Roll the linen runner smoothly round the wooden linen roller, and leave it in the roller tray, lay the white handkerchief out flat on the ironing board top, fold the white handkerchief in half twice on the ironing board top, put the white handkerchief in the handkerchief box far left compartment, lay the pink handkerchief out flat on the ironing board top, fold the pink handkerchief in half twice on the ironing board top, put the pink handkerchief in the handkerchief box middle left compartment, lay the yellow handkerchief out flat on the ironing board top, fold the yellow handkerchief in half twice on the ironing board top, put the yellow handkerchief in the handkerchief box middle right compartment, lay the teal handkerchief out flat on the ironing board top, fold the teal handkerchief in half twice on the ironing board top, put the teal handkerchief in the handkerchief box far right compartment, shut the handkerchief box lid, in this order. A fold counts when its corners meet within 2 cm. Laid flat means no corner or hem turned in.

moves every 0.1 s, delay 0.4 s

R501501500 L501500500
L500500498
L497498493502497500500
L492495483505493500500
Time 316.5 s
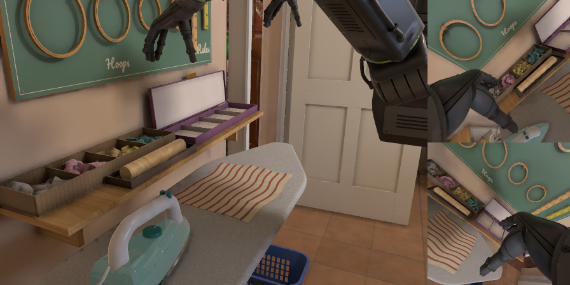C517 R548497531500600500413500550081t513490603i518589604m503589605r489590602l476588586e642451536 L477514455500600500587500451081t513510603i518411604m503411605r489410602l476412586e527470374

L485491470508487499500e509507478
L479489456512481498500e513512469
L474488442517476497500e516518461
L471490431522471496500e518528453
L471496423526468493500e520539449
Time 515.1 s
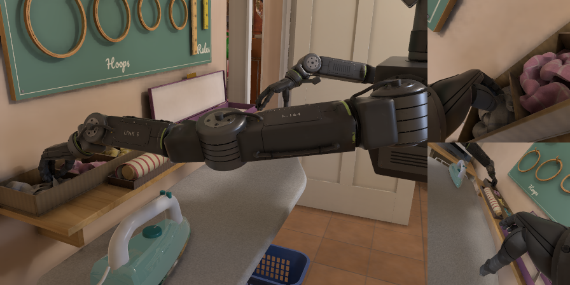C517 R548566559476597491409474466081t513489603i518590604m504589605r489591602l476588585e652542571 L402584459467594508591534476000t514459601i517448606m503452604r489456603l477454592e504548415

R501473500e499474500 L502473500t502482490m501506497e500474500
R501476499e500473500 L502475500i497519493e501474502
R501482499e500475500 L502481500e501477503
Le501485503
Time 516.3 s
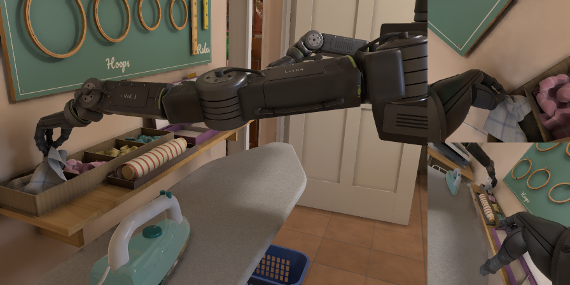C517 R548548559476597491409474466081t513489603i518590604m504589605r489591602l476588585e652523571 L402567460467594508591534476000t516458601i521449606m503456603r489457603l477455592e504529415

L502486498501500502500r500501500l500501500
L504475497501501504500t501491494i495506497
L505467497502501505500
L506464498502502505500
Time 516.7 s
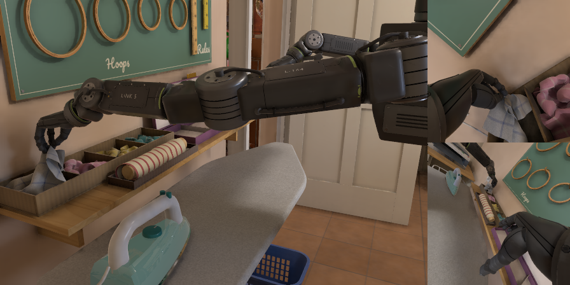C517 R548548559476597491409474466081t513489603i518590604m504589605r489591602l476588585e652523571 L402567459467594508591534476000t515451598i522459603m503456604r489458603l477456592e504529415

L506462499502502505500i499507496
L506461499502502505500i499507497
L506460498502501505500
L506460497502501505500
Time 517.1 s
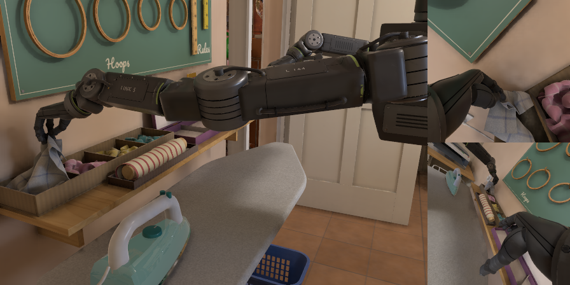C517 R548548559476597491409474466081t513489603i518590604m504589605r489591602l476588585e652523571 L403559459463593510589538476000t513449597i517461602m502455603r489459603l477457592e503528410

L507460497502502505500e499487485
L507460497502502505500e500486485
L507460499502502505500e500486488
L508461498502502505500e500488489
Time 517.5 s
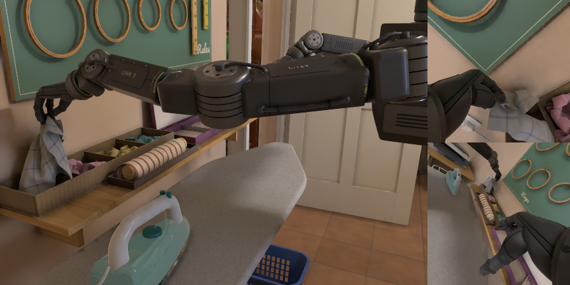C517 R548548559476597491409474466081t513489603i518590604m504589605r489591602l476588585e652523571 L404547459459590512587543475000t512449597i517462602m502455604r489459603l477457592e503525404

L509461498502503506500e501489487
L511462496502504506500e502489483
L512462496502504506500
L512462497502505506500
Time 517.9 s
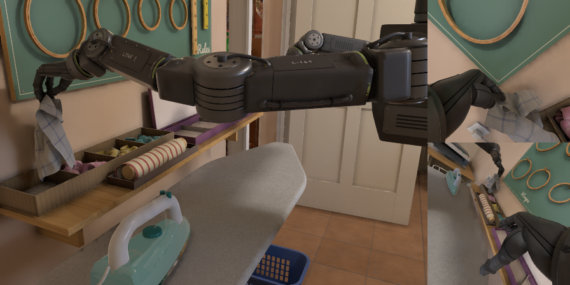C517 R548548559476597491409474466081t513489603i518590604m504589605r489591602l476588585e652524571 L406535459454588514584548474000t512449597i516462602m502454604r489459603l477457592e503521399

L513462499503505506500
L513462500503505506500
L514462500503505506500
L515461500503505506500
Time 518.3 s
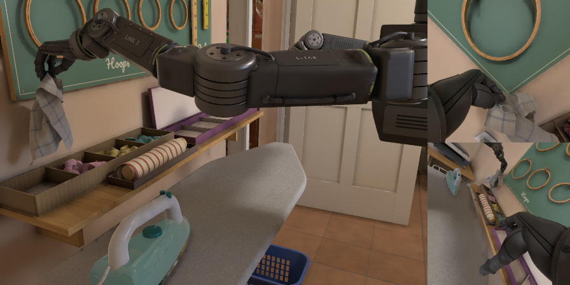C517 R548548559476597491409474466081t513489603i518590604m504589605r489591602l476588585e652524571 L408523458450584518580554472000t512449597i516462602m502454604r489459603l477457592e503518395

L516462500502505506500
L518461500503505506500
L519460500502505507500
L518464499502504506500
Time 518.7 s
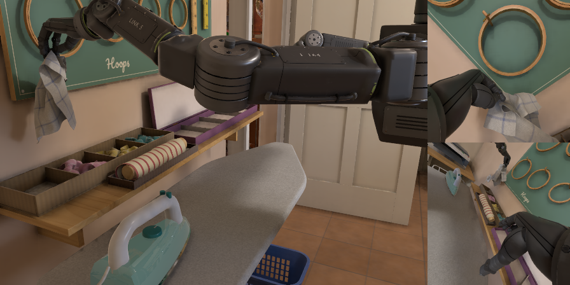C517 R548548559476597491409474466081t513489603i518590604m504589605r489591602l476588585e652524571 L412511458445581523575559470000t512449597i516462602m502454604r489459603l477457592e504515391

L513474499502503504500
hold
hold
hold
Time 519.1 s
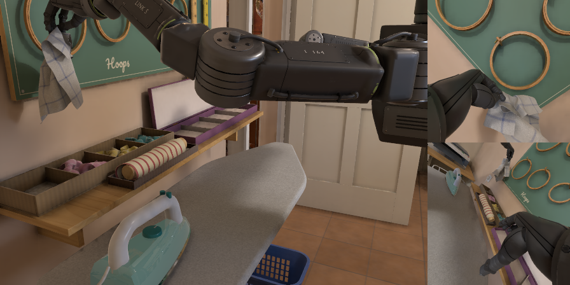C517 R548548559476597491409474466081t513489603i518590604m504589605r489591602l476588585e652524571 L418498458441576528568565467000t512449597i516462602m502454604r489459603l477457592e505512388

hold
hold
hold
hold
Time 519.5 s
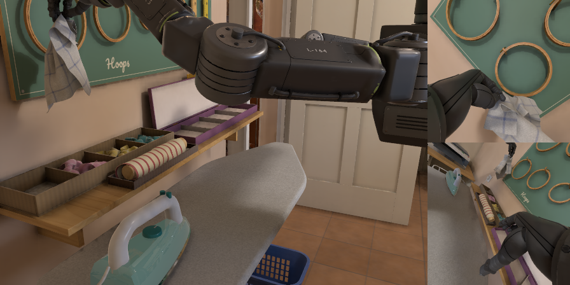C517 R548548559476597491409474466081t513489603i518590604m504589605r489591602l476588585e652524571 L419494459440574530567567467000t512449597i516462602m502454604r489459603l477457592e505511387

hold
hold
hold
hold
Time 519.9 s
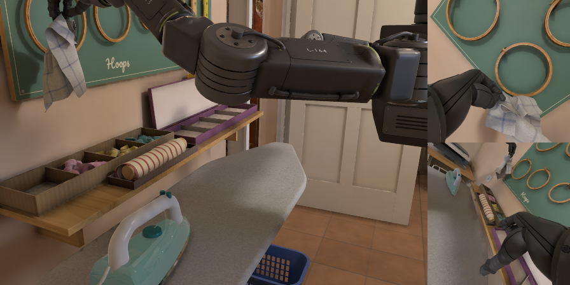C517 R548548559476597491409474466081t513489603i518590604m504589605r489591602l476588585e652524571 L419494459440574530567567467000t512449597i516462602m502454604r489459603l477457592e505511387

hold
hold
hold
hold
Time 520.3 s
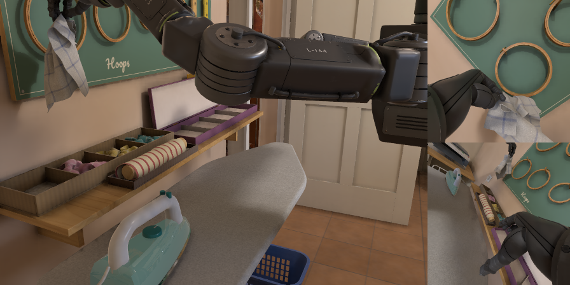C517 R548548559476597491409474466081t513489603i518590604m504589605r489591602l476588585e652524571 L419494459440574530567567467000t512449597i516462602m502454604r489459603l477457592e505511387

hold
hold
hold
hold
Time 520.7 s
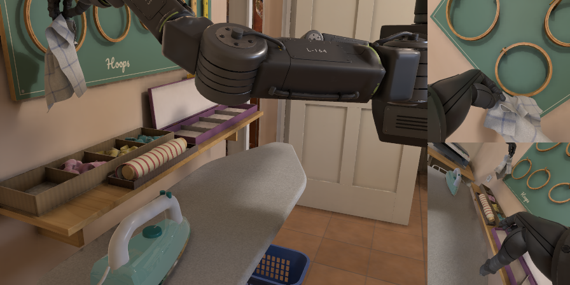C517 R548548559476597491409474466081t513489603i518590604m504589605r489591602l476588585e652524571 L419494459440574530567567467000t512450597i516462602m502454604r489459603l477457592e505511387

hold
hold
hold
hold
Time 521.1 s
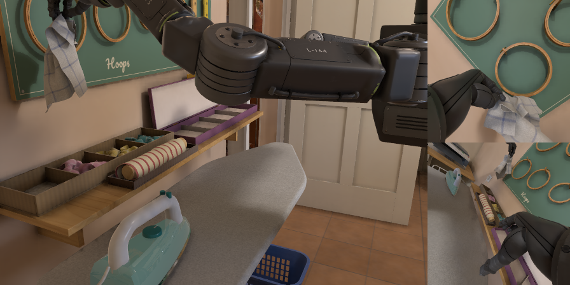C517 R548548559476597491409474466081t513489603i518590604m504589605r489591602l476588585e652524571 L419494459440574530567567467000t512450597i516462602m502454604r489459603l477457592e505511387

hold
R496500498494501501500t500501501i500499501r500499500l500499501 L513501502500504500500
R491500496489501502500t500502501i500498501m499498500r500498500l500498501 L524503505500507500500e504501485
R486501495484502503500r500498500 L534502507500510501500
R485502494482502504500t500502501i500498501m500498500r500498500 L538501508500511500500
R484503494481503504500t500504501i500496501 L540501509500512500500
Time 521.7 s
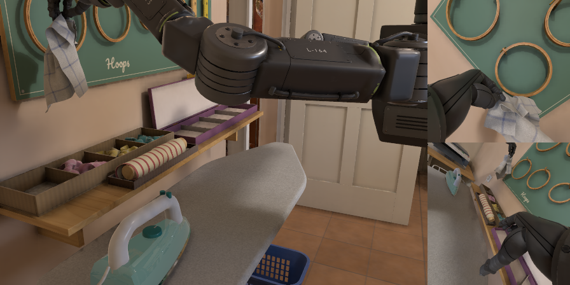C517 R548548559476597491409474466081t513489603i518590604m504589605r489591602l476588585e652524571 L419494459440574530567567467000t512450597i516462602m502454604r489459603l477457592e505511387

R483503493480503504500t500502501i500498501m500498500r500499500 L541501510500512500500
R483502493480503504500t500507502i500497501r500499500l500499501 L541501511500513500500
R484502491481502503500t499500500i500500499m500498500r500499500l501500500 L541501510500513500500
R484502490481502503500t500504501i500497501r500498500l500498501 L541501509500513499500
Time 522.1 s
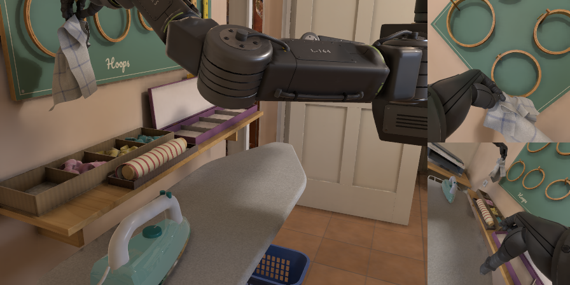C517 R544548558474594479410468471081t513491604i518588605m503588605r489588602l476586586e650526572 L427494461442574535563567462000t512450597i516462602m502454604r489459603l477457592e506512382

R484502490481503504500t500509501i500494501m500497500r500498500 L541501508500512499500
R485503490481503504500t500499500i500502499m500499500 L540502509500512499500
R485503490481503504500t500506501i500501500m500497500r500498500l500501500 L539502510500512500500
R485503489481502504500t500495499i500503499m500499500e489516498 L538502511500513500500
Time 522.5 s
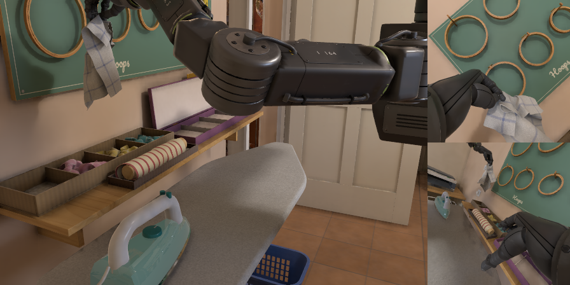C517 R539548555469586460410460482077t513496605i518584606m503586605r490587602l476586587e646530572 L439494464447574542558568454000t512449597i516462602m502454604r489459603l477457592e508513377

R484503489480503504500t500504500i500498500m500498500r500498500l500501500 L537502512500513500500e504498492
R484502489481502503500t500495498i500501499 L536502513500512500500
R484502488482503503500t500501500i499500500m500498500r500498500l500498501 L535502514500511500500
R484502488483502503500t500516501i500492501m500494500r500498500 L535503514500511500500
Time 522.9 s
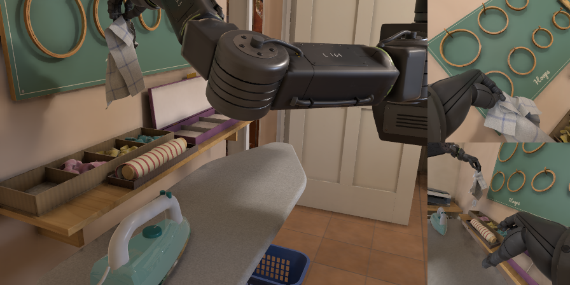C517 R534548552465576445412454493072t513499606i518583606m503584605r490585602l477582589e642536571 L451495467453574548552567447000t512449597i516462602m502454604r489459603l477457592e510514373

R483503487483502503500t500501500i500497500m500498500r500497500l500499501 L534504514500511499500
R482503486483502503500t500507500i500497500m500498500r500498500 L534505514500511499500
R482504486483503503500t500490498i500504499l500499501 L534506514500511500500
R483504484483503504500t500498500i500501500m500498500r500499500 L534506514500511500500
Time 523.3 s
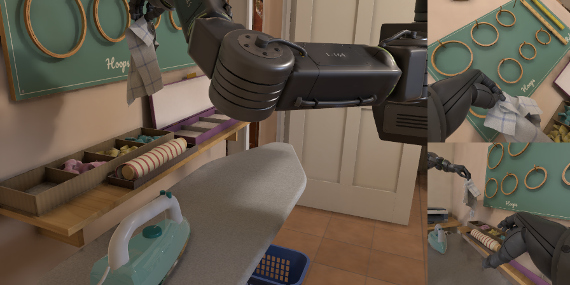C517 R528548548461562431413450504071t513498605i518583606m503582605r490583602l477582589e639540570 L462495472459574553545568441000t511449597i516462602m502454604r489459603l477457592e511513371

R484506484483503504500t500511500i500493501m500494500r500498500l500498501 L534506513500510500500
R484506483483502504500t500500499i500498499m500499500r500498500e484534483 L533507514500510500500
R483506484483502503500t500508500i500497500m500498500r500497500l500499500e483536479 L534508515500510500500e498501504
R483506483483502503500t500492499i500504499m500501500r500498500 L534509516500511500500
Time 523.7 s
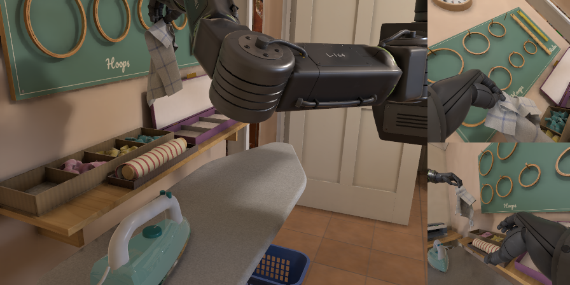C517 R523549544458547422415450515061t513505606i517578606m503579605r490580602l477581589e634547568 L472496476465574557538567437000t511449597i516462602m502454604r489459603l477457592e511514371

R483505482483502503500t500498500i500501500m500499500r500497500l500499501 L534509516500511500500
R483505481483503503500t500505499i500496500m500497500 L533511516500511500500
R483505480483503503500t500498499i500499500m500498500l500498501e482532472 L531512516500510499500
R482505480483503503500t500499500r500499500e481531469 L531513517500510499500
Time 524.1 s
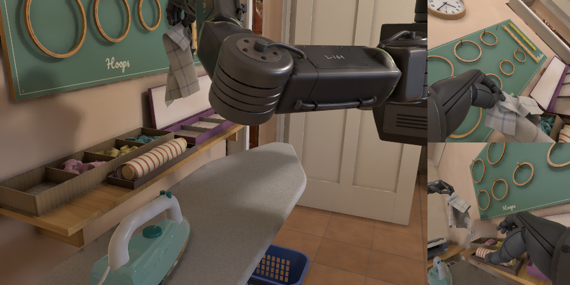C517 R517550539455531416417450526056t512507605i517576606m503576605r490578602l477578591e629556563 L483498481471574561531567433000t511449597i516462602m502454604r489459603l477457592e511515372

R483505481484502503500t500496500i500499500 L529512517500510500500
R487504486488502502500 L522509513500508500500
R493502491 L514505507
R498501496
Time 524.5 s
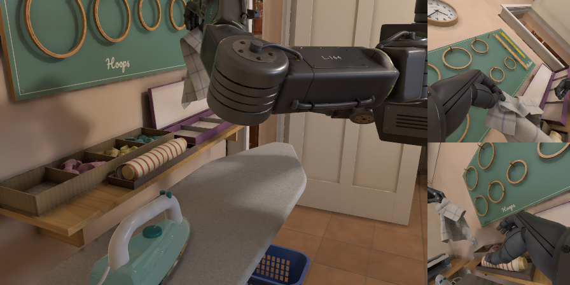C517 R512550533452514413420453537053t513509605i517574606m504573605r490575602l477576591e624566556 L493501486478574563523567430000t511449597i516462602m502454604r489459603l477457592e510515373

hold
hold
hold
hold
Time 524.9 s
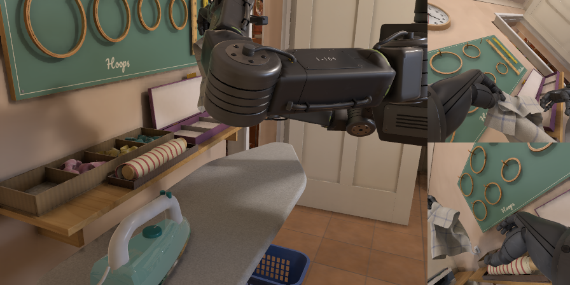C517 R507551529450501413421457545056t512505605i517574606m504573605r490575602l477576591e619573548 L500504490484574565517567428000t511449597i516462602m502454604r489459603l477457592e508517376

hold
hold
hold
hold
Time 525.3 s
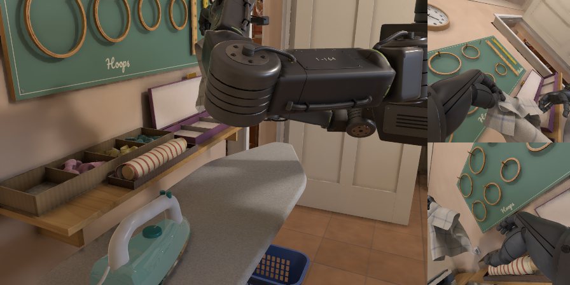C517 R507551528450500414422458545056t512505605i517573606m504573605r490575602l477576591e619573548 L500504491484574565517567428000t511449597i516462602m502454604r489459603l477457592e508517376

hold
hold
hold
hold
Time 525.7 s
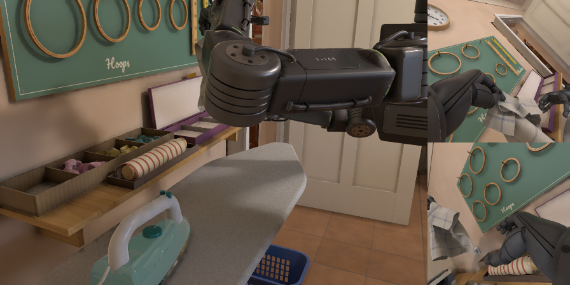C517 R507551528450500414422458545056t512505605i517573606m504573605r490575602l477576591e619573548 L500504491484574565517567428000t511449597i516462602m502454604r489459603l477457592e508517376

hold
hold
hold
hold
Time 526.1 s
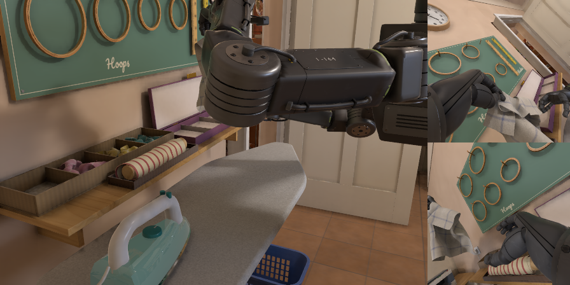C517 R507551528450500414422458545056t512505605i517573606m504573605r490575602l477576591e619573548 L500504491484574565517567428000t511449597i516462602m502454604r489459603l477457592e508517376

hold
hold
hold
hold
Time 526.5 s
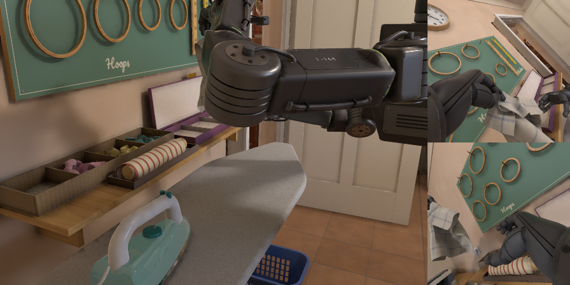C517 R507551528450500414422458545056t512505605i517573606m504573605r490575602l477576591e619573548 L500504491484574565517567428000t511449597i516462602m502454604r489459603l477457592e508517376

hold
hold
hold
hold
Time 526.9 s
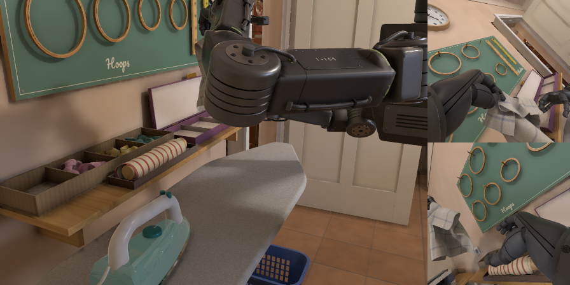C517 R507551528450500414422458545056t512505605i517573606m504573605r490575602l477576591e619573548 L500504491484574565517567428000t511449597i516462602m502454604r489459603l477457592e508517376

hold
hold
hold
hold
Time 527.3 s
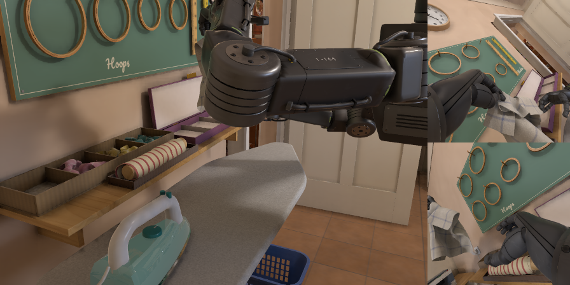C517 R507551528450500414422458545056t512505605i517573606m504573605r490575602l477576591e619573548 L500504491484574565517567428000t511449597i516462602m502454604r489459603l477457592e508517376

hold
hold
hold
hold
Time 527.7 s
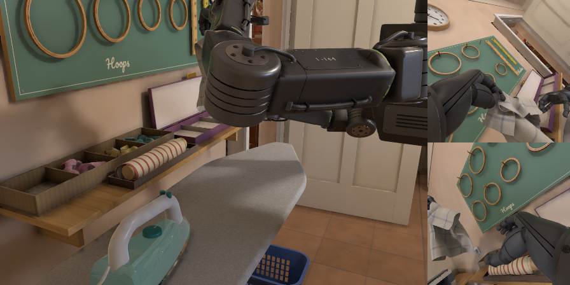C517 R507551528450500414422458545056t512505605i517573606m504573605r490575602l477576591e619573548 L500504491484574565517567428000t511449597i516462602m502454604r489459603l477457592e508517376

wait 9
R500501498499499501500t500499500i500502500
R495506493495498502500t500501500i500501500m500499500r500499500
R489511486490496503500t501509500i500497500m500497500l500499500e480519470
R484514480486494505500t500499500i500502500m500499500e473522461
R481513476484493505500t500508500i500497500m500497500r500499500e470521457
R482511475483493506500t500497500i500499500m500501500e469517457
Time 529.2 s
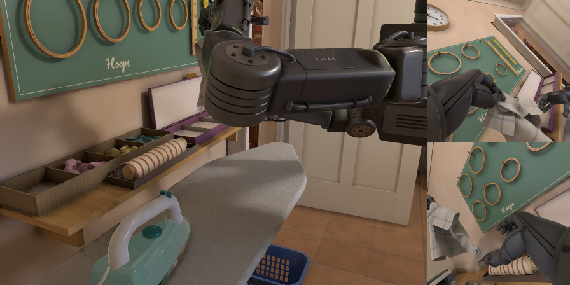C517 R507551528450500413422458545056t512505605i517574606m504573605r490575602l477576591e619573548 L500504491484574565517567428000t511449597i516462602m502454604r489459603l477457592e508517376

R483509475482493505500i500500499r500499500e470514456
R484508475482493505500i500500499
R485508475482493505500t500499500i500499500m499500500r500499500l500499500
R485507476483493505500t500504500m500498500
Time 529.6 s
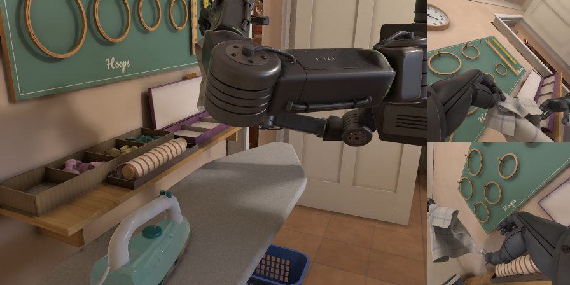C517 R502554524455487412421460546052t513508605i517574606m504571605r490574602l477575592e612579538 L500504491484574565517567428000t511449597i516462602m502454604r489459603l477457592e508517376

R487505477483494505500t500500499m500499500r500499500l500499500
R489503479486495505500t500503500i500497500m500499500
R491500479489496504500t500511499i500492499m500496499r500498500l500499500
R493497480491497503500t499500500i500499500m500499500 Lt504491495
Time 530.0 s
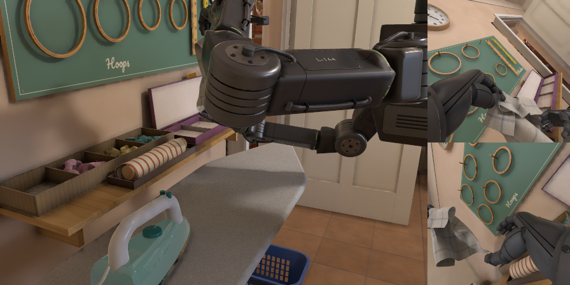C517 R497556516463468413419464547053t513507605i517572605m503572605r490573602l477574592e603582526 L500504491484574565517567428000t511449597i516462602m502454604r489459603l477457592e508517376

R495494479492497502500t500499500i500501500l500499500e491498488
R497492480493497502500t500495500l500499500e494499493
R498490481493497502500e496498497
R499492486e497499499
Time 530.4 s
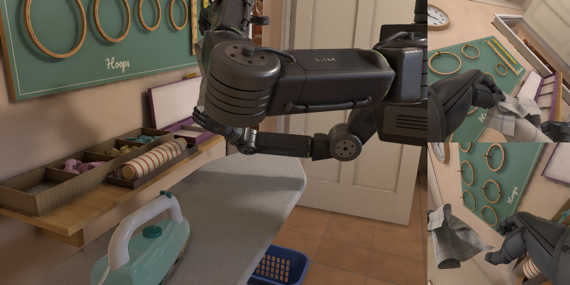C517 R494556510470453417418467548046t513511605i517568605m503570605r490572602l477573592e596582516 L500504491484574565517567428000t511449597i516462602m502454604r489459603l477457592e508517376

Rt500499500
hold
hold
hold
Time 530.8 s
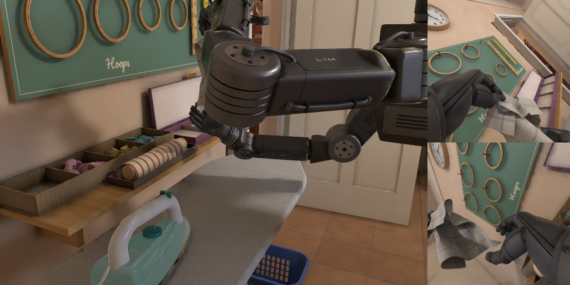C517 R492554504474445420418470548047t513510605i517569605m503570605r490571602l477572592e594582513 L500504491484574565517567428000t511449597i516462602m502454605r489459603l477457592e508517376

Rt500503500i500497500m500497500r500497500l500497500
Rt500505500i500495500m500495500r500495500l500495500
Rm500495500l500495500
Ri500499500m500499500r500496500
Rt501512498i500494499m500497499
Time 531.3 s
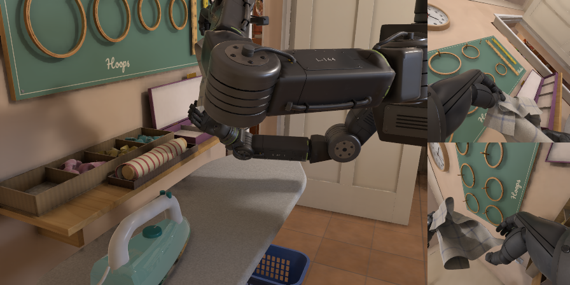C517 R492552502475443421417470548048t513509605i517569605m503570605r490571602l477572592e594582513 L500504491484574565517567428000t511449597i516462602m502454605r489459603l477457592e508517376

Rt500502500i500498500m500499500
Rt501510498i500493499m500496499r500494500l500494500
Rt499499500i500499500m500499500r500498500l500498500
R501500500t499502500i500496500m500495500r500495500l500495500
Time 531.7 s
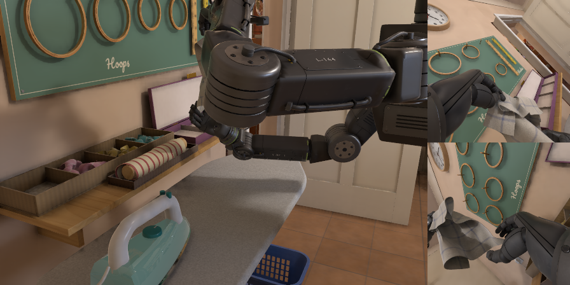C517 R492552502475443421417470548039t513514605i517565605m503565605r490566602l477566592e594582513 L500504491484574565517567428000t511449597i516462602m502454605r489459603l477457592e508517376

Rt499499501
Rm500496501
Rt501508499i500496500m500499500
Rt500501500i500499500m500498500r500498500l500498500
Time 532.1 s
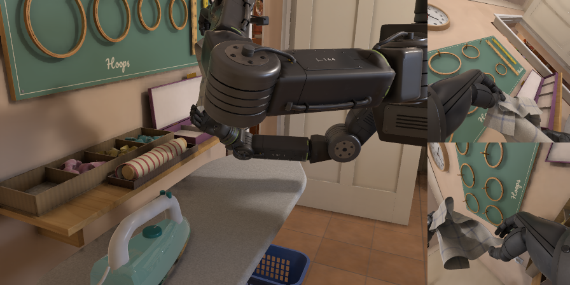C517 R492552502475443421417470548027t513522603i517559605m503562605r490561602l477562592e594582513 L500504491484574565517567428000t511449597i516462602m502454605r489459603l477457592e508517376

Rt500503500i500496500m500495500r499495500l500495500
R501499500t500501501i500496500l500495500
Rm500495500r500496500l500496500
Rt500502500i500499500m500499500
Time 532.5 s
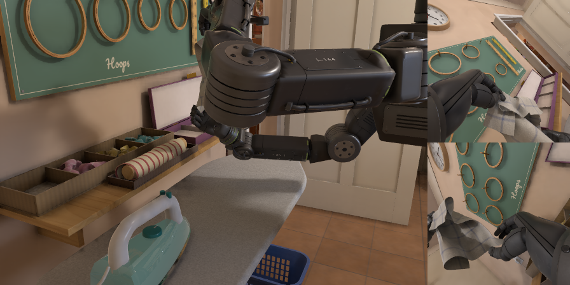C517 R492552502475443421417470548023t513522604i517557605m503558605r490558602l477560592e594582513 L500504491484574565517567428000t511449597i516462602m502454605r489459603l477457592e508517376

Rt501513496i500493498m500495498
Rt500504500i500497500m500496500r500496500l500497500
Rt500502500i500497500m500495500r500495500l500495500
Rt499499502i500499501m500497501r500495500l500495500
